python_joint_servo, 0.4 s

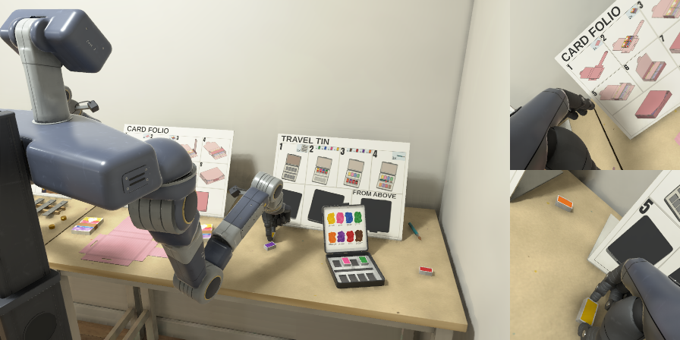R joints -17 31 21 85 2 -80 -20, 583 -149 18, 0 0 -100, 96 27 0, 18, tips 15 23 124, 15 69 126, 6 43 74, -10 40 66, -22 40 59. L joints 74 64 -40 108 54 -108 18, 427 421 238, 0 -1 -100, -97 -25 1, 96, tips 15 12 123, 21 -106 124, 4 -106 125, -13 -107 122, -28 -104 102. Torso joints 529. Base. Camera -427 -725 695, 79 49 -37, 53 -85 -2
right.servo_j([-0.291, 0.548, 0.365, 1.487, 0.030, -1.392, -0.356])
right.gripper.move(0.018)
right.move_thumb(0.015, 0.023, 0.124)
right.move_index(0.015, 0.069, 0.126)
right.move_middle(0.006, 0.043, 0.074)
right.move_ring(-0.010, 0.040, 0.066)
right.move_little(-0.022, 0.040, 0.059)
left.servo_j([1.283, 1.120, -0.698, 1.890, 0.949, -1.884, 0.306])
left.gripper.move(0.096)
left.move_thumb(0.015, 0.012, 0.123)
left.move_index(0.021, -0.106, 0.124)
left.move_middle(0.004, -0.106, 0.125)
left.move_ring(-0.013, -0.107, 0.122)
left.move_little(-0.028, -0.104, 0.102)
torso.move(0.529)
base.move(0.000, 0.000, 0.000)

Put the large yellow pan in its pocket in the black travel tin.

right.servo_j([-0.291, 0.550, 0.365, 1.488, 0.030, -1.393, -0.356])
right.gripper.move(0.001)
right.move_thumb(0.016, 0.039, 0.120)
right.move_index(0.017, 0.052, 0.121)
right.move_middle(0.007, 0.043, 0.069)
right.move_ring(-0.010, 0.040, 0.061)
right.move_little(-0.021, 0.041, 0.056)
